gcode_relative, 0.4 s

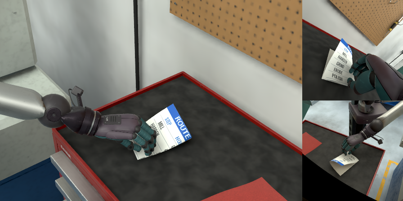R 417 -267 17, 9 -46 -89, 16 -87 46, 14, tips 16 36 122, 21 65 124, 4 65 125, -12 64 122, -28 65 110. Camera -317 -375 720, 79 9 -60, 12 -99 1

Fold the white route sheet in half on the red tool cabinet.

G91 G1 X-0.3 Y-0.7 Z0.7 A0.0 B0.0 C0.0 S28.6
M100 (thumb) -1.7 -13.8 3.8
M100 (index) 0.0 2.3 1.6
M100 (middle) 0.0 2.5 1.8
M100 (ring) 0.0 3.0 0.0
M100 (little) 0.0 4.4 0.0
